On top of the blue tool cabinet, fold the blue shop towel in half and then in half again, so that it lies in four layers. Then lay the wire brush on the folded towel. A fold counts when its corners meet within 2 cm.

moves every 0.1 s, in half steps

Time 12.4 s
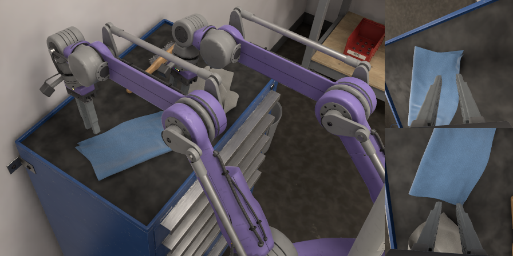C550 R493740472484598486430499571028e582671412 L439739451515596475432528568028e504664395

R516490478520466508500 L544488524500468513500
R516490478520466508500 L546490523500468513500
R516492478520468508505 L546492523500468513500
R516492478521468505500 L546494523502470512500
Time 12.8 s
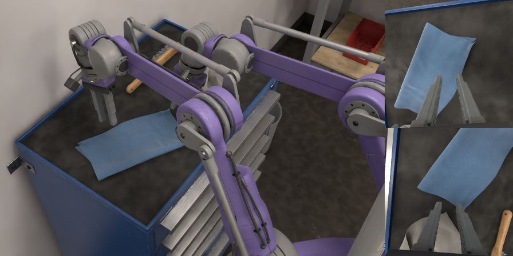C550 R496738467480598498414483547028e590662404 L450737457510597478414519547028e511660393

R516494478521468505503 L547494525502470512504
R516496478521468505500 L546496523502468512500
R516498478522468502500 L546496523504468512500
R516498478523468501500 L544498524504468512500
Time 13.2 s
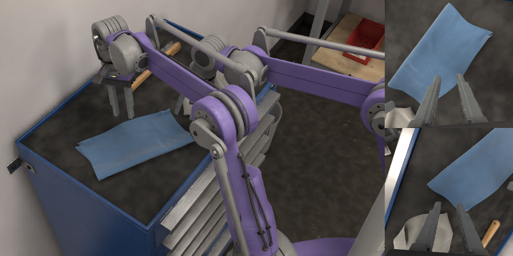C550 R500737462476597509406475522031e597655397 L460736462505598482404510526032e517656390

R516500478523468501500 L544500524504468512500
R514500479522470499500 L546502523504468512500
R514502479522470499500 L546502523504468512500
R516504478522468499504 L544502524506468511500
